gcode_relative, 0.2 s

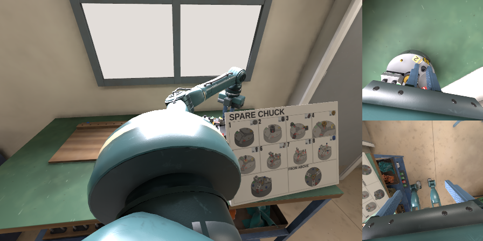R 475 -74 333, 0 0 -100, 0 -100 0, 110. L 386 656 98, 0 1 -100, 62 -78 -1, 20. Base. Head 80 34. Camera 45 87 489, 15 82 -56, 98 -18 0

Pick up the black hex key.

T2 G91 G1 X0.1 Y-0.8 Z7.6 A0.0 B0.0 C0.0 S26.7
